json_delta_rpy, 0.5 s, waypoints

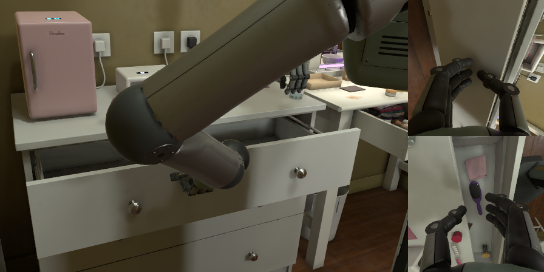R 271 -479 290, -1 0 -100, -71 71 1, 36, tips 0 -28 145, 23 26 147, 0 26 147, -23 26 146. L 438 -95 129, 58 -57 -58, 41 -42 81, 8, tips 0 11 142, 23 -14 146, 0 -14 146, -23 -14 146. Camera 116 753 624, 30 -87 -39, -94 -34 4

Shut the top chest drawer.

{"right": {"position": {"x": 0.6, "y": -0.7, "z": -0.7}, "rotation": {"roll": 0.0, "pitch": -0.3, "yaw": 0.0}, "thumb": {"thumb_x": 0.0, "thumb_y": 0.1, "thumb_z": 0.1}, "index": {"index_x": 0.0, "index_y": 0.5, "index_z": 0.2}, "middle": {"middle_x": 0.0, "middle_y": -0.1, "middle_z": 0.0}, "ring": {"ring_x": 0.0, "ring_y": 0.1, "ring_z": 0.7}}, "left": {"position": {"x": 55.4, "y": -54.3, "z": -0.7}, "grip": 0.15, "thumb": {"thumb_x": 0.0, "thumb_y": 10.9, "thumb_z": 4.1}, "index": {"index_x": 0.0, "index_y": 0.3, "index_z": 0.4}, "middle": {"middle_x": 0.0, "middle_y": 0.3, "middle_z": 0.4}, "ring": {"ring_x": 0.0, "ring_y": 0.3, "ring_z": 0.4}}}
